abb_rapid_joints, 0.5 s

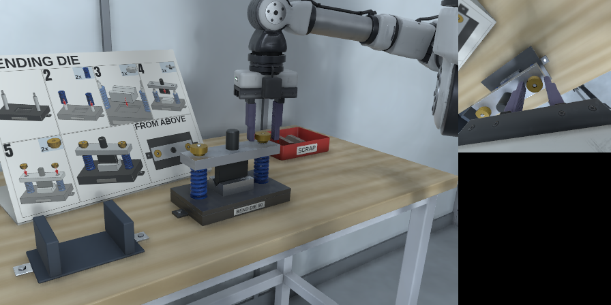R joints 58 95 -77 127 101 -97 -90, 612 37 847, 0 0 -100, -35 -94 0, 39. Torso joints 500. Base. Camera 1 538 1061, 78 -54 -31, -56 -83 2
MoveAbsJ [58.2,94.7,-77.2,127.0,101.5,-97.5,-89.6], vmax, fine, tool0;
g_MoveTo 38.6;
Set_torso [499.5];
Set_base [0.0,0.0,0.0];

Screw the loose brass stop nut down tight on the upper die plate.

MoveAbsJ [58.0,94.0,-76.7,127.0,101.2,-98.2,-153.5], vmax, fine, tool0;
Set_torso [498.4];
Set_base [-0.1,0.0,0.0];
